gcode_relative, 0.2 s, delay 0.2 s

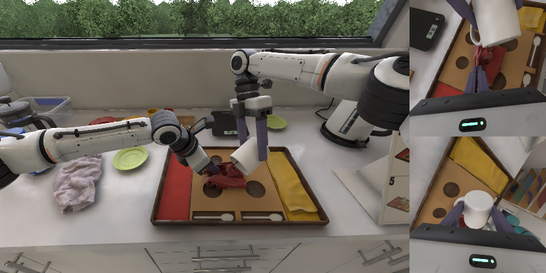R 502 -172 116, -41 -14 -90, -84 -34 43, 75. L 507 -56 41, 24 -47 -85, -91 -42 -2, 4. Base. Head -3 39. Camera 156 -5 466, 78 -4 -63, -5 -100 0

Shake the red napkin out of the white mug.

T1 G91 G1 X0.8 Y0.5 Z-9.8 A4.4 B-0.3 C-0.9 S65.6
T2 G91 G1 X-2.2 Y1.5 Z0.9 A-1.1 B-0.4 C-0.1 S0.2
